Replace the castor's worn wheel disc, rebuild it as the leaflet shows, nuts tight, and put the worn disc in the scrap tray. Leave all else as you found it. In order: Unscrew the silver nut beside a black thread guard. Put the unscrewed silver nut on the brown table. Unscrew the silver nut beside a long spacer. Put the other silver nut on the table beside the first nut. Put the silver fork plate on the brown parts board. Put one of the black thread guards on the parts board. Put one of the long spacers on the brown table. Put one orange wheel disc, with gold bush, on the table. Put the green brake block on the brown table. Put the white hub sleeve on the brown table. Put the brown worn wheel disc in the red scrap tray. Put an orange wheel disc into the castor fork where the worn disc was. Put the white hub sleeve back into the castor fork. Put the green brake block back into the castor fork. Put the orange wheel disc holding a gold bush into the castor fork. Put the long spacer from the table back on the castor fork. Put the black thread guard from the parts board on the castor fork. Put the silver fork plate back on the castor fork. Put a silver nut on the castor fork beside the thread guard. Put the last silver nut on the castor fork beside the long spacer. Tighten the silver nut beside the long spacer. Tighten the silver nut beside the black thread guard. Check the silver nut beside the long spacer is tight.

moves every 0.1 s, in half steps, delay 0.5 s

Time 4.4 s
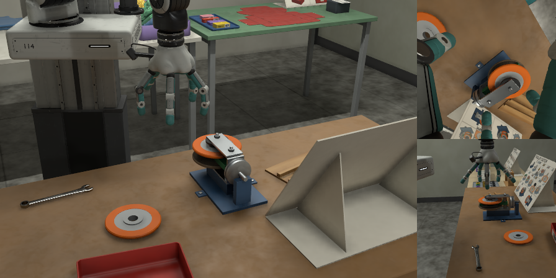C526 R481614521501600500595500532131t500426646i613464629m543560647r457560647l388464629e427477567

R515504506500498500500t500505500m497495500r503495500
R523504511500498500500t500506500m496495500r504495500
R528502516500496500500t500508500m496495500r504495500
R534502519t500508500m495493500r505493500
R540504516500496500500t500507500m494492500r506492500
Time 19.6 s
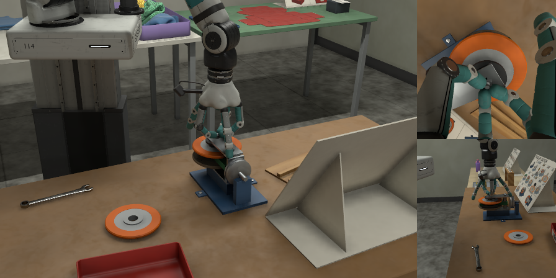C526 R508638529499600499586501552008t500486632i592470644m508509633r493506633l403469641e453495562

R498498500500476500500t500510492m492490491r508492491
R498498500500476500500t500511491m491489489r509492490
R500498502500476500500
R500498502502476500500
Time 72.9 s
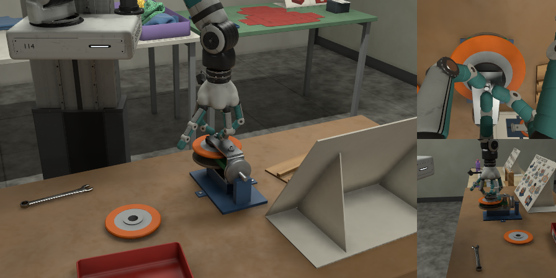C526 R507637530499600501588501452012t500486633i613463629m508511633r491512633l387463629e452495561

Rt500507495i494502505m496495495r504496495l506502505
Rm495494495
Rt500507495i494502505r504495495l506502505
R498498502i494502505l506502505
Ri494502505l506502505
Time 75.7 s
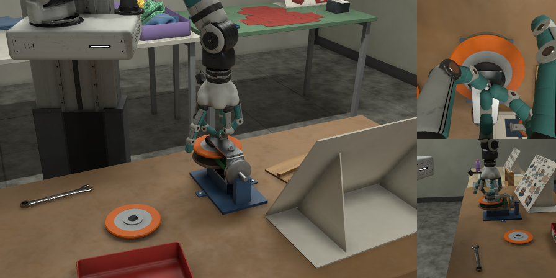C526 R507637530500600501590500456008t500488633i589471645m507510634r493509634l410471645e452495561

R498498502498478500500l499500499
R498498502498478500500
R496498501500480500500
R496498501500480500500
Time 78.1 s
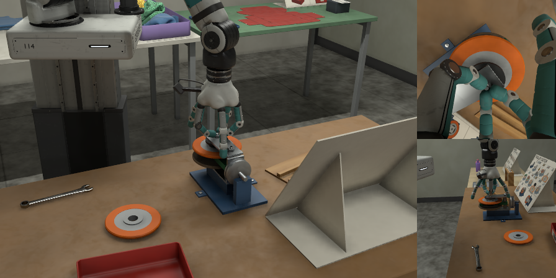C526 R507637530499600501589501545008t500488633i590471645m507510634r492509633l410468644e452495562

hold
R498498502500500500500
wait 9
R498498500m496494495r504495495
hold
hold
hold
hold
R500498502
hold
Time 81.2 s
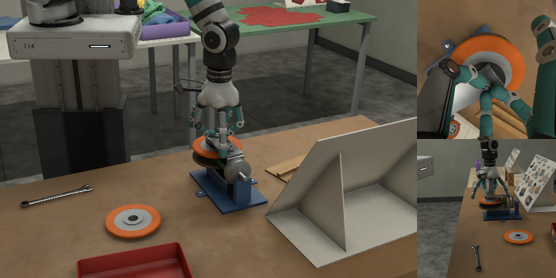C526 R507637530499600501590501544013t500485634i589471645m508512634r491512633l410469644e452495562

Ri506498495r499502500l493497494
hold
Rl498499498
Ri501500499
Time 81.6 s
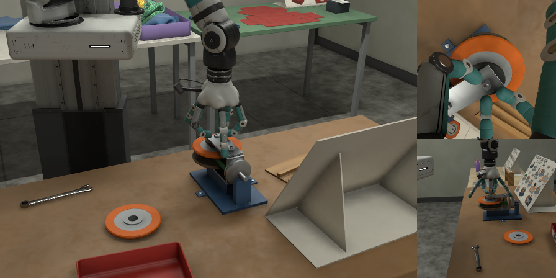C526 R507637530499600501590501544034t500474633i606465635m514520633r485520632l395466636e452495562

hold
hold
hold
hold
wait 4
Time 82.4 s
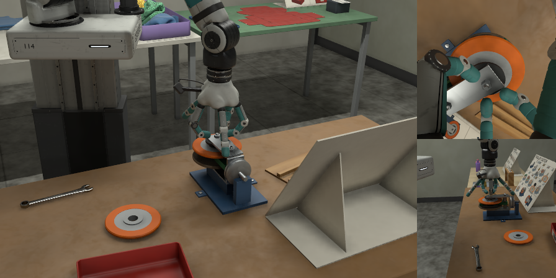C526 R507637530499600501590501545038t500473633i613463629m516522633r484522632l388463629e452495562

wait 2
R498498502500504500500
R498498502500522500500
R498498502500538500500
R498498500500546500500
R498498500500548500500
R496498501500548500500
R496498501500546500500
R498498502498546500500
R500498502498546500500
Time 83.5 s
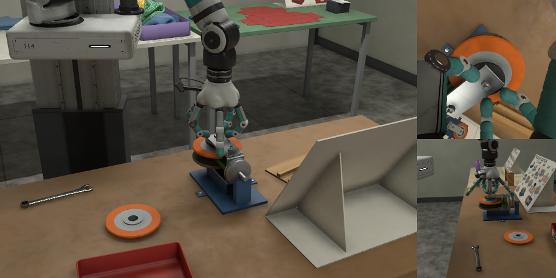C526 R507637530499600501596501527038t500473633i613464629m516522633r484522632l388463629e452495561

R498498502500546500500
R498498502500546500500
R498498502500546500500
R498498502500542498500
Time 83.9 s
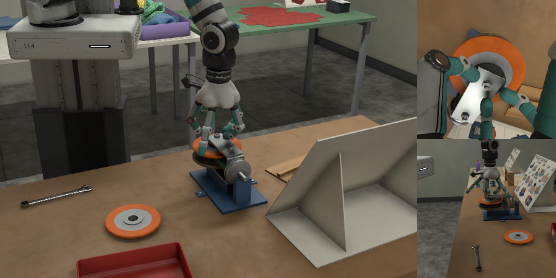C526 R507637529499600502600501491038t500473633i613464629m516522633r484522632l388463629e452495561

R498498502500526498500
hold
R498498502
hold
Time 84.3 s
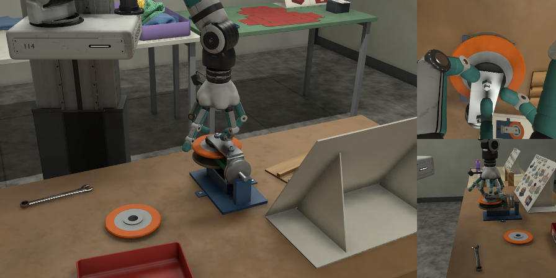C526 R507637530499600501591501457038t500473633i613464629m516522633r484522632l388463629e452495561

R496498501
hold
hold
Rm500499500
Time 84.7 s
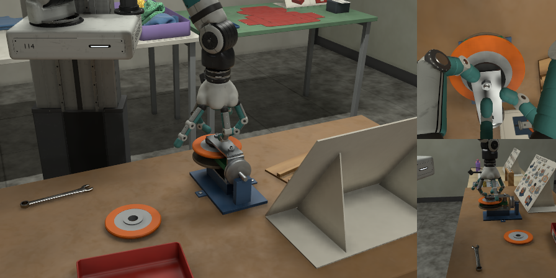C526 R507637530500600502583501444038t500473633i613464629m516522633r484522632l388463629e452495561

Rt500504500m498497500r502497501
Rt500505500m497496500
Rt500505500m497496500r503496500
Rt500504500m497496500r503495500
Rt500504500m497496500r503496500
Rt500504500m497496500r503496500
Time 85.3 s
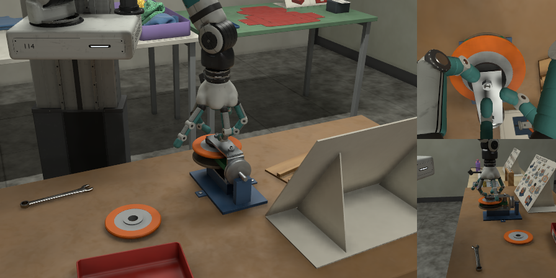C526 R507637530500600502583501444037t500473633i613464629m516521633r484522632l388463629e452495561

Rt500504500m497495499r503495499
Rt500505500m497495499r503495499
Rt500505500m497496500r503496500
Rt500505500m497496500r503496500
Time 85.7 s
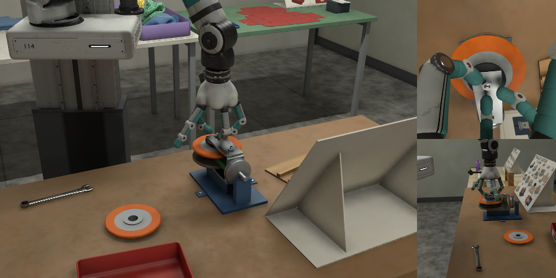C526 R507637530500600502583501444025t500480633i613464629m512517633r488517633l388463629e452495561

Rt500505500m499500500r503496500
Rt500505500m500501499r503496500
Rt500501498m498498498r501499498
Rt500503496i496501503m497496497r502497496l503501503
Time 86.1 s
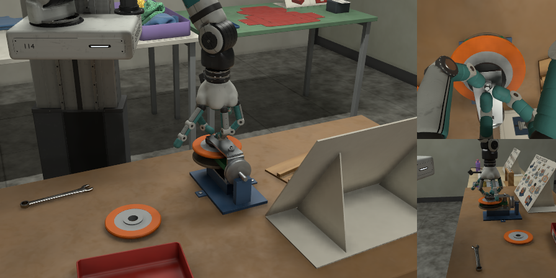C526 R507637530500600502583501444013t500485633i613464629m509511632r491511632l388463629e452495561

Rt500504496i494502505m496495497r503496496l506502505
Rt500504497i494502505l506502505
Ri494502505r503497497l506502505
Ri494502505l506502505
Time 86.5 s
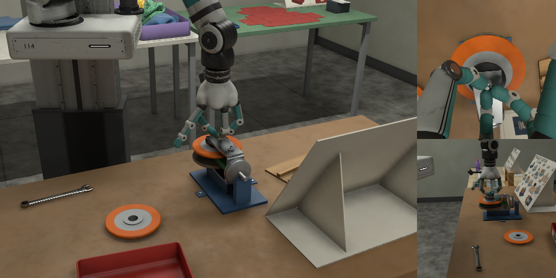C526 R507637530500600502583501444009t500489634i613464629m508511633r493510634l388463629e452495561

Ri494502504l506502505
Ri494502504l506502504
Ri493502504l505502503
Ri493502504
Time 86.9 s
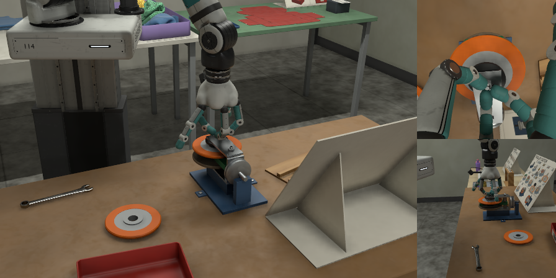C526 R507637530500600502583501444008t500488633i606466635m508511633r493509634l394465635e452495561

Ri494502504l504501502
Ri495502503l505502503
hold
Rl504501502
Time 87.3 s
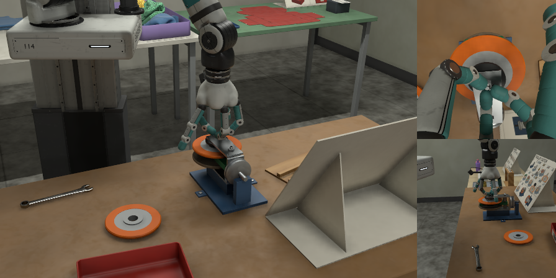C526 R507637530500600502583501444008t500488633i599468640m508511633r493509634l401468640e452495561

hold
R498498502
hold
hold
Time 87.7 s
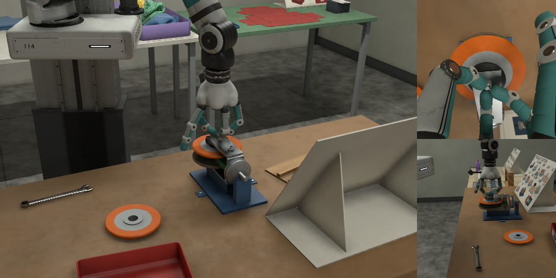C526 R507637530500600502583501444008t500488633i592470644m508511633r493509634l406470643e452495561

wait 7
R498498502500494500500
R498498502500468500500
R498498502500444500500
R498498502500438500500
R498498502500462500500t500505496i498500501m497495496r504497496l502501501
Rm497494496r504496496
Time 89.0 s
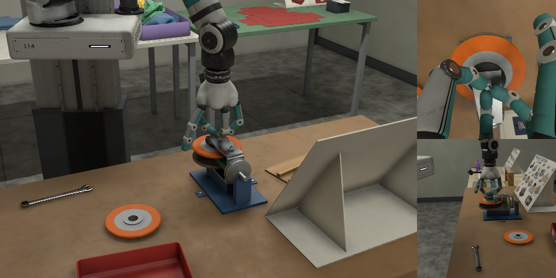C526 R507637530500600502584501445008t500488633i592471644m508511633r492509633l409470644e452495561

R498498502500498500500
hold
hold
hold
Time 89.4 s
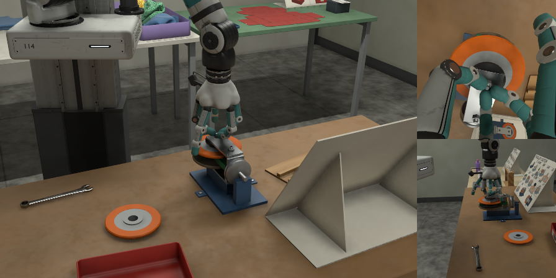C526 R507637529500600502598501479008t500488633i591471644m507511633r492509633l409470644e452495561

hold
R498496502
hold
R498498502
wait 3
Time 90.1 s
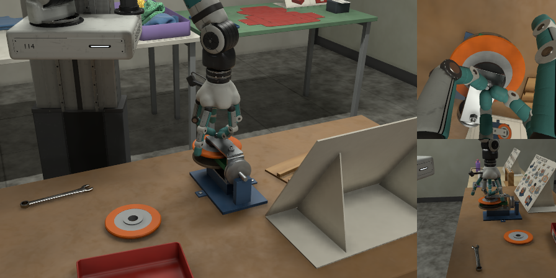C526 R507637529499600502598501480010t500487633i590471645m508511633r492510633l410471645e452495561

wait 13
Rt500504497m498496497r503497497
Rt500501499m499499499r501499499
Rt500499500m500501500r500501500
Rm501501500r499501500
Rt500498500
Rt500496500i510497494m502503500r498503500l490497494
Rt500493500i515495491m504505500r497506500l485495491
Rt500491499i516495490m506507499r495508499l484495490
Rt500490500i513496490m507508500r494509500l487496490
Ri508497493m505506500r495507500l491497493
Rt500496500i505498495
Ri503499497l497499497
hold
hold
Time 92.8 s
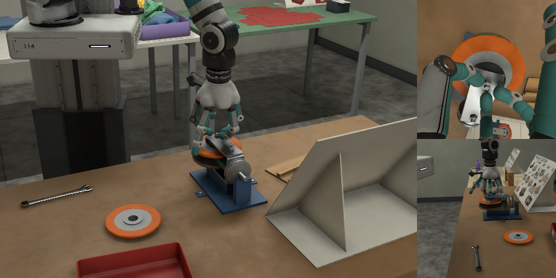C526 R507637529499600502598501480025t500479633i605466636m512517633r488516633l395466636e452495561

hold
hold
hold
hold
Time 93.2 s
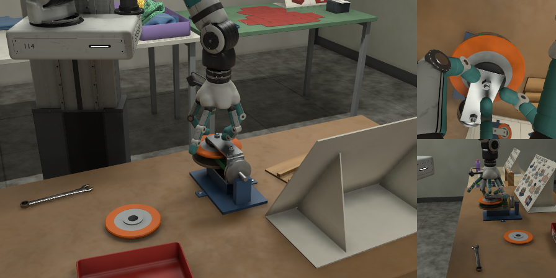C526 R507637529499600502598501480037t500473633i612463630m516521633r484522633l388464630e452495561

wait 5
R498500502498512500500t500503500m498498500r502498500
R498500500496528497500t500505500m497496500r503496500
R498500502496538497500t500505500m497496500r503496500
R496500501498548500500t500500499m499499499r501499499
R496500501500568500500t500502498i499501502m498498498r502498498l502500502
R498500502500586500500t500502500i501500500m499498500r501498500l499500500
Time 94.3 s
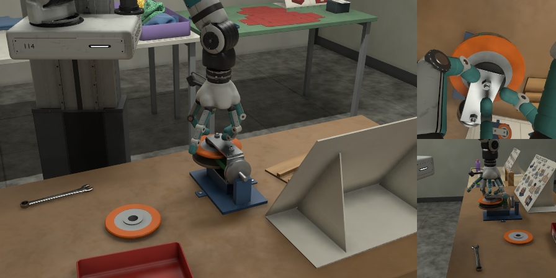C526 R507637529500600501597501476036t500474633i612463629m516521633r484521633l388464629e452495561

R498498502500594500500t500501500i499500501m499498500r501499500l500500501
R498498502500594500500t500502499i497501503m498497499r502497499l504502504
R498498500500596500500t500500501i500500499m500500501r500499500l501500500
R498500500500596500500t500500501i502499498m499500500
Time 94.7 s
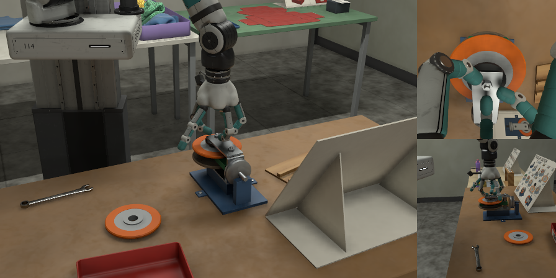C526 R507638529500600500581500442028t500478632i613463629m513518632r487518632l388464629e452495562

R498500500500596498500i503499497m501501501
R498500502500596498500i504499496
R498498502500596500500i503499497
R498498502500592500500l496499496
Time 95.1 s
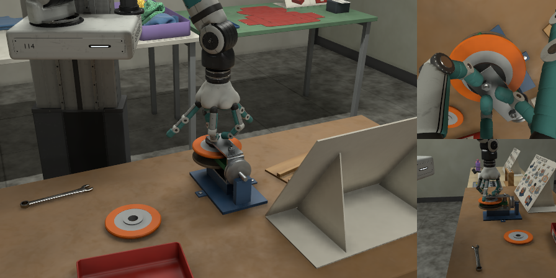C526 R507638529500600500525500403023t500480631i610464632m511515632r488516632l391465633e452495561

R500500502500576500500
R500500502500554500500
R500500502500528500500
R498498502500510500500l496499496
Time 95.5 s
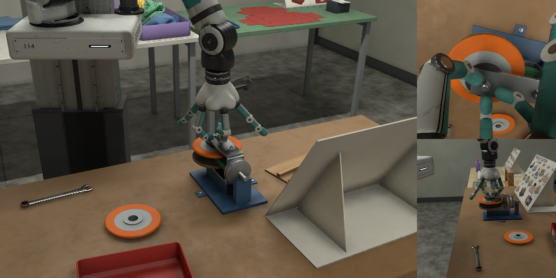C526 R507638529500600500455500411024t500479632i611464631m512516633r488516632l392465633e452495561

hold
Rt500501501i501500499m499499500r501500501l495498495
Rt500505501m497496500r503497501
Rt500505500
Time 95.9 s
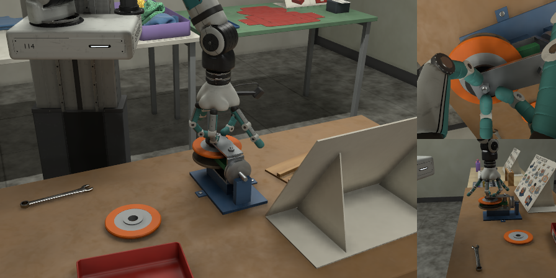C526 R508639529500600500422500437024t500479632i612464630m512516633r488516632l392465634e452496561

Rt500506500m497496500r503496500l496499496
Rt500505500m497496500r503495500
Rt500503500m497496500r503495500
Rt500500499m497496499r501499499
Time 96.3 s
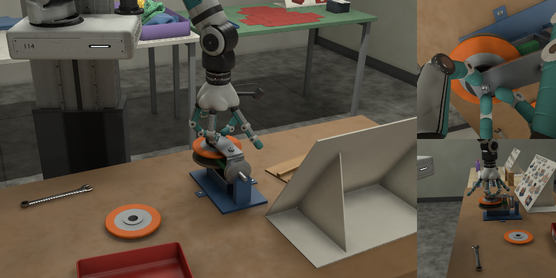C526 R507639529500600500422500438022t500481633i611464631m511515633r489515633l391465633e452496561

Rt500502498m499499499r501498498
Rt500504497i501500499m499499498r502497497l497499497
Rt500507496i498500501m498497497r504495496l500500499
Rt500506497i495501504r503496497l503501503
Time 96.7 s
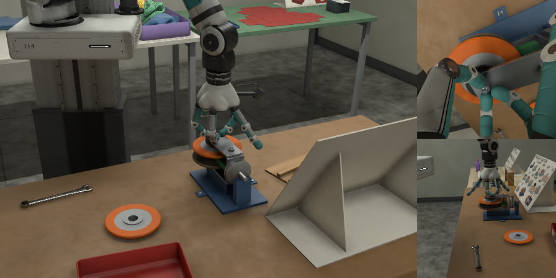C526 R507639529500600500422500438011t500486634i611464631m508510633r492511634l391465633e452496561

Ri495502504l504501504
Ri496501503l504501503
Ri498501501l504501503
hold
R498498500500496500500
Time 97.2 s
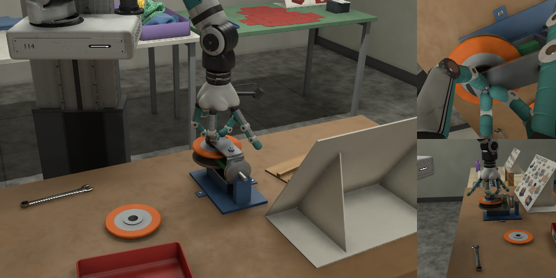C526 R507639529500600500422500438009t500487633i606465635m507509632r492511633l394466635e452496561

R498498500500478500500
R498500500500456498500i503499498m498498498
R498500502500428498500t500505496m498498498r504495497l501500500
R496498501500406500500t500506496m498498498r504495496
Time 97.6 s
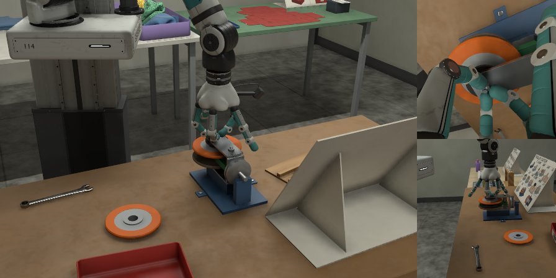C526 R507639529500600500422500438009t500487633i598468641m507509632r492511633l399467639e452496561

R496498501498396500500t500506495r505495496
R496500501500394500500m497498498
R496500499500394500500i501500499
R496500499500394500500l496499497
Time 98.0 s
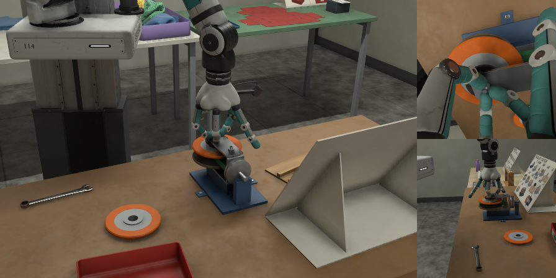C526 R508638529500600500445500416009t500487633i598468642m507509632r491510633l400467640e452496561

R494500499500394500500
R494500499500394500500
R494500499500396500500
R496500499500396500500
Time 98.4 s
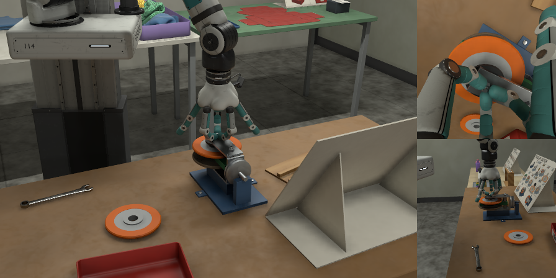C526 R508638529500600500520500402008t500487633i598468641m507509632r492510633l405469643e452496561

R496500499500394500500
R496500497500398500500
R496502497500416500500
R496502499498440500500t500506497r503496497
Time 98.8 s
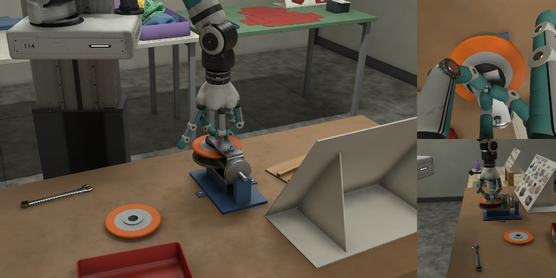C526 R507638530501600500583500445009t500487632i595469643m508509632r493510633l405469643e452495561

R496502499498468500500t500505497m495496496
R496502499500488500500
hold
hold
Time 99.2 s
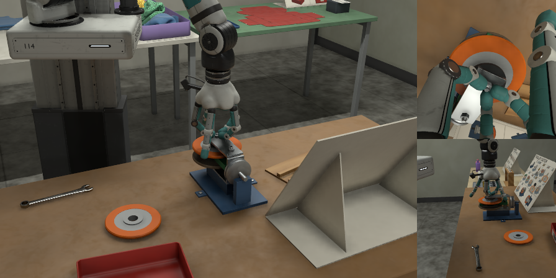C526 R507638529501600500599499514009t500488632i595469643m508510633r493510633l405469643e452495561

R498498500500500500500
hold
hold
hold
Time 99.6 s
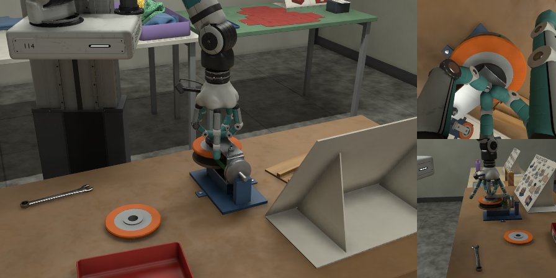C526 R507638529501600500596499529009t500488632i595469643m508510633r493510633l405469643e452495561

R498498502500500500500
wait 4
Rt500502499i502499499m498498498r502498499l498499499
Rt500499500i501500500m500500501r500500501l499500500
Rm500501500r500501500
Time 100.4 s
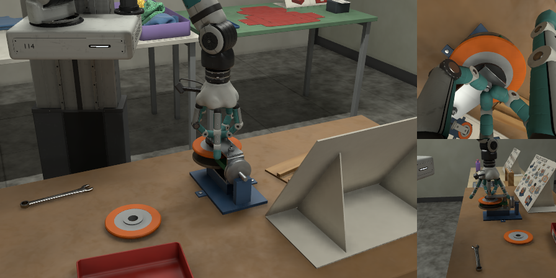C526 R507638530501600500596499529009t500488633i595469643m508510633r493510633l405469643e452495562

Rt500499500m501501500r499501500
Rt500499500m501501500
Rt500498500i503499498m501502500r498502500l497499498
Rt500494500i506498496m503505500r497505500l494498496
Ri512496491l488496491
Ri509496493r498503499l490497493
Ri513495490l487496490
R498500500500516500500l490497492
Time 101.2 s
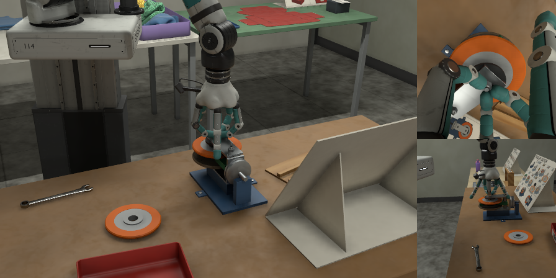C526 R507638529501600500596499529012t500486633i594470644m509511633r492511634l406470644e452495562

R498502500500538500500l494498495
R498502502500564500500i504499497l496499497
R498498502500588500500i504499496l496499497
R498496502500600500500i504499496
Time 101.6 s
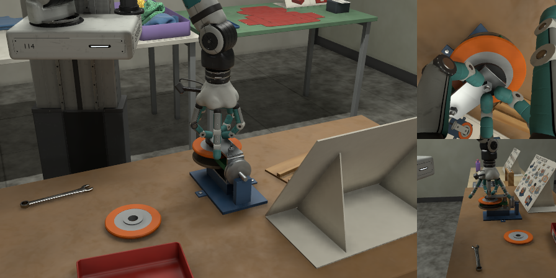C526 R507638529501600500596499529022t500481633i600468640m511516633r489516633l399467640e452495562

R498496502500604500500l496498496
R498498502500606500500
R498498502500606500500
R498498502500606498500l496499497
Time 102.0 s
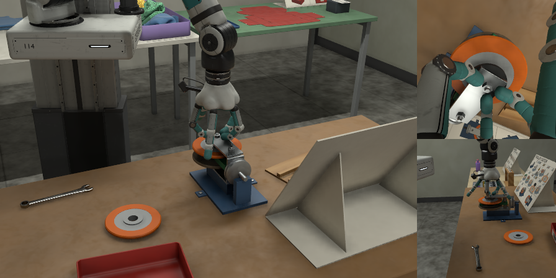C526 R507639529500600500600500494023t500481633i609464633m512516633r489516632l392465634e452496561

R498498500500606498500
R498498500500606500500l498500498
R498498500500604500500
R498498502500604500500
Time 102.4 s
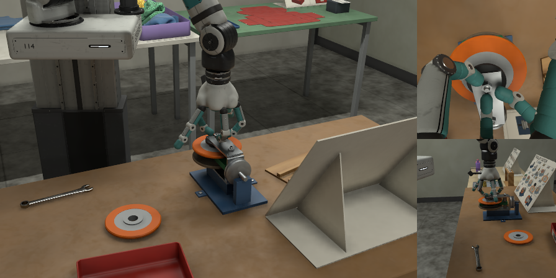C526 R507638529500600500567500426023t500481633i612464629m512516633r489516632l390464632e452496561

R498498502500606500500
R500498502500592500500
R500500502500570500500
R498500502500542498500
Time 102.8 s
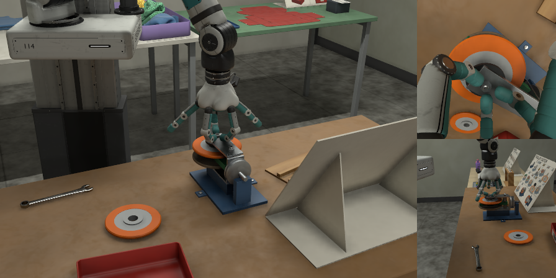C526 R507638529500600500494500400023t500481633i613463629m512516633r489516632l387464629e452496561

R498498502500518498500
hold
Rt500501500m500499500
Rt500504500m497497500r502497500
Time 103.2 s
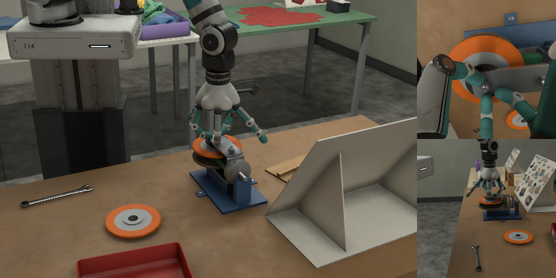C526 R507639529500600500431500428023t500481633i613463629m512516633r489516632l387464629e453496561

Rt500505500m497496500r503496500
Rt500505500m497496500r503496500
Rt500501500m499499500r500499500
Rt500502498i499500501m499498498r501499499l502500502
